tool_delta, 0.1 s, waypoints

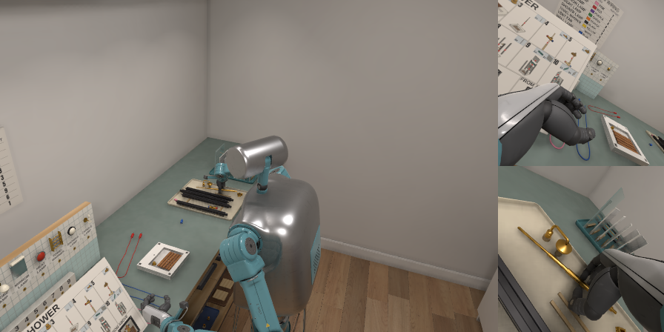R -103 1126 1846, 0 100 0, 11 0 99, 8, tips 17 30 107, 18 63 108, 6 43 75. L -260 1014 925, -4 26 96, 100 0 4, 31, tips 15 -23 125, 21 -70 125, 4 -70 125. Base. Camera 1125, 3 46 89, 100 -6 0

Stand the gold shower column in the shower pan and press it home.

R500500501500499500501t500500500i500500500m500501500 L501499501500500500499t500500500i500500500m500500500 B500500500
